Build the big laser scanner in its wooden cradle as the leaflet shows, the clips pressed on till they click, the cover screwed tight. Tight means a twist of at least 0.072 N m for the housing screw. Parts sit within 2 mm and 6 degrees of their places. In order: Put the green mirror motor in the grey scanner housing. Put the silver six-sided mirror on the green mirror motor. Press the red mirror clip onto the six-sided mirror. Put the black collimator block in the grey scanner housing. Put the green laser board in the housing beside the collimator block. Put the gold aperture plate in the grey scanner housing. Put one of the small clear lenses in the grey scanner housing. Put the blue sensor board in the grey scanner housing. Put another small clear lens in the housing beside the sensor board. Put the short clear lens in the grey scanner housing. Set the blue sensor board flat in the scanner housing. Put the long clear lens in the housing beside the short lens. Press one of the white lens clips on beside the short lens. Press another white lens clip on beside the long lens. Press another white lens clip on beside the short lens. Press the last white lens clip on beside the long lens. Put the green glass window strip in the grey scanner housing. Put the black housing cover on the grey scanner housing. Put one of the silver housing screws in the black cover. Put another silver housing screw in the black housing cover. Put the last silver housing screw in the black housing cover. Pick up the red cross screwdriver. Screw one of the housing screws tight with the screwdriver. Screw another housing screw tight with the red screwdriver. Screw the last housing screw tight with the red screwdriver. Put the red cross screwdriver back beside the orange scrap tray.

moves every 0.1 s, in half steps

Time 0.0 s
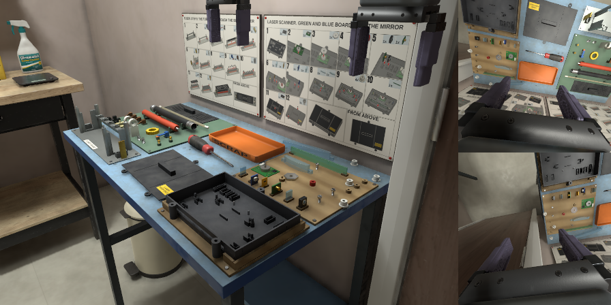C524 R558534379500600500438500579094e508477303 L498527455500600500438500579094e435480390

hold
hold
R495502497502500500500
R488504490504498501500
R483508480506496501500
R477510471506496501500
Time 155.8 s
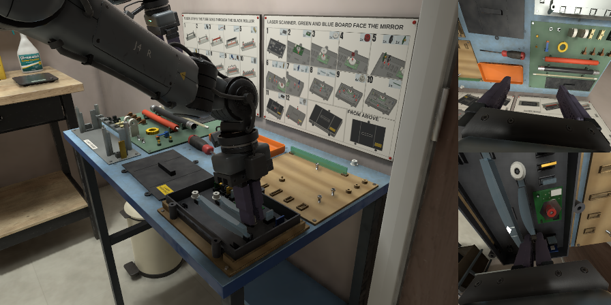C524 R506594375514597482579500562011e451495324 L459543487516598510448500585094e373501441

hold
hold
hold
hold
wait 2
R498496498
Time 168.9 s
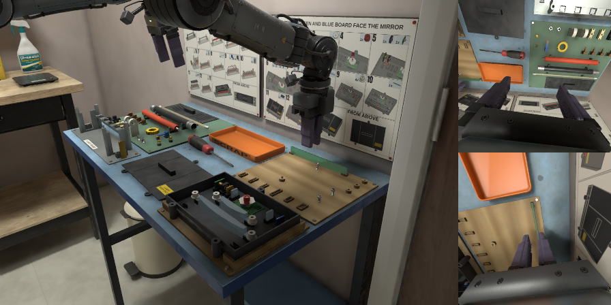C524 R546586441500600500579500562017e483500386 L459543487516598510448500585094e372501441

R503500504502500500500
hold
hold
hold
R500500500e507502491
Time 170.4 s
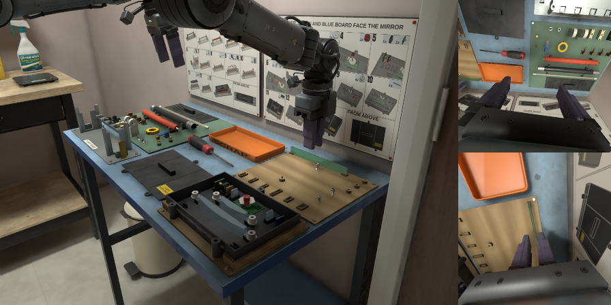C524 R548588440500600500579500562012e486500381 L459543487516598510448500585094e372501441

R515526479
R512528486
R505526493
R502522498
R500516500
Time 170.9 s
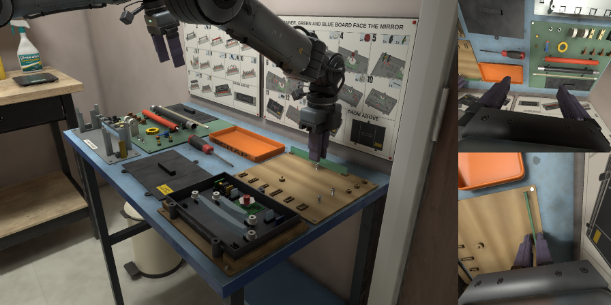C524 R550595437500600500579500562012e490499383 L459543487516598510448500585094e372501441

R500508502
hold
hold
R500500498500500500488
hold
R500500500
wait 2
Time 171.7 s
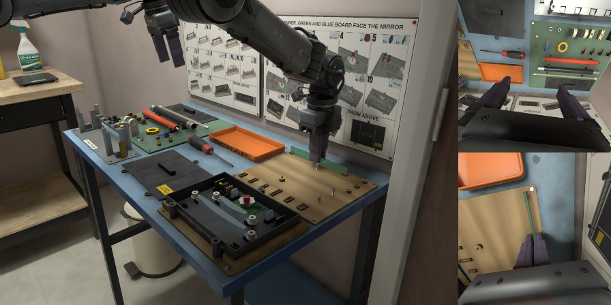C524 R550596437500600500579500562004e490499383 L459543487516598510448500585094e373501441

hold
hold
R500498500
R500494500
R500488500
R500484498
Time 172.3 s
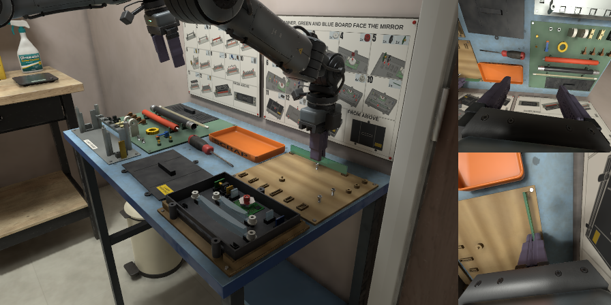C524 R550594437500600500579500562003e489499383 L459543487516598510448500585094e373501441

R500478500
R500470500
R493458495
R483452482
R462466462
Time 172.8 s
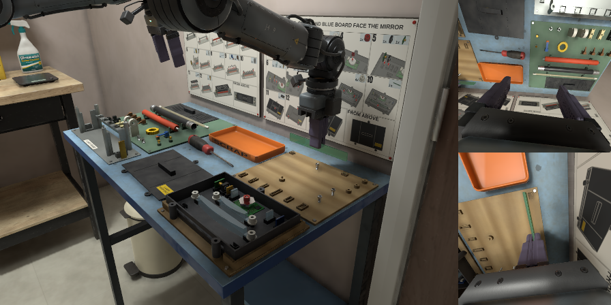C524 R548585436500600500579499562003e484502378 L459543487516598510448500585094e373501441

R440486443
R429500432
R429502432
R431502434
R431502432
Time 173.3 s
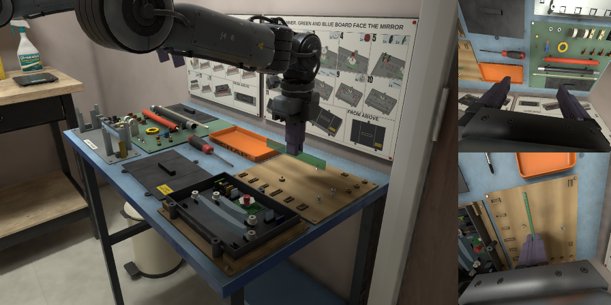C524 R530583418500600500579499562003e464505360 L459543487516598510448500585094e373501441

R429502432
R429502432e435486437
R431502434e437480437
R431500434
R431500434
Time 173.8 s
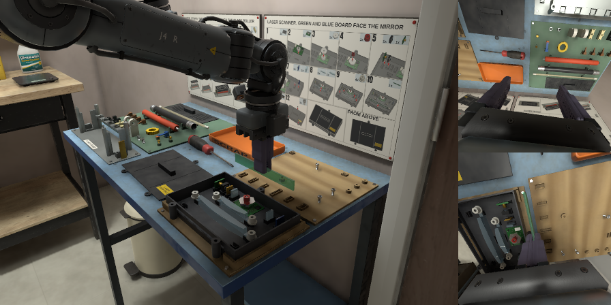C524 R511583400500600500578500562003e446500343 L459543487516598510448500585094e373501441

R429502434
R431502434
R431502434
R433508438e449458459
R441516445e460462466
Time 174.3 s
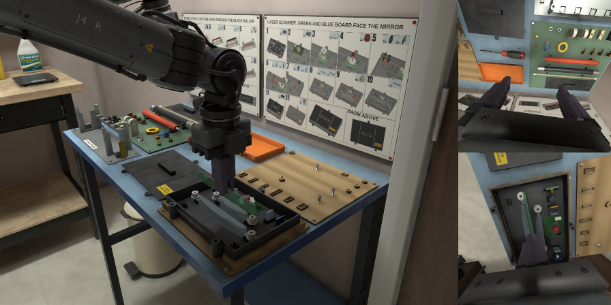C524 R492584382500600500579500562003e429489330 L458543487516598510448500585094e373501441

R459516460e473474480
R474514476e482486491
R488508490e493494495
Re500498498
hold
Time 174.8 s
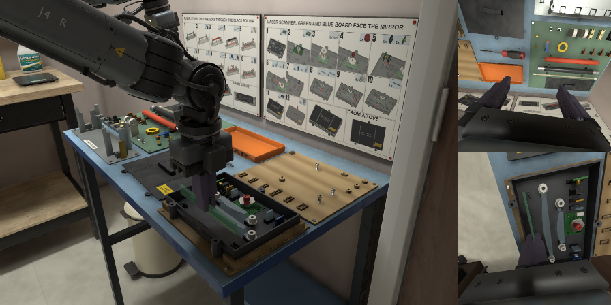C524 R485587376500600500579500562003e425485327 L459543487516598510448500585094e373501441

hold
hold
R500504500
R500508500
R500510500
R500510500
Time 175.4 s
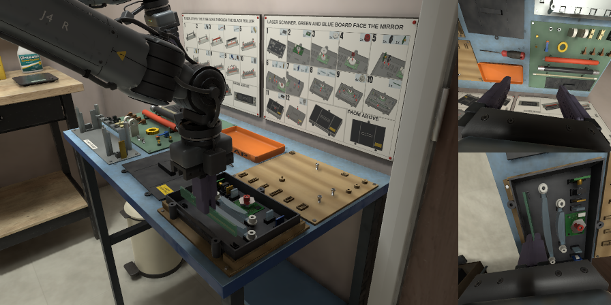C524 R485588376500600500579500562003e425486327 L459543487516598510448500585094e373501441

R500512500
R500512500
R500510500
R500510500
R500510500
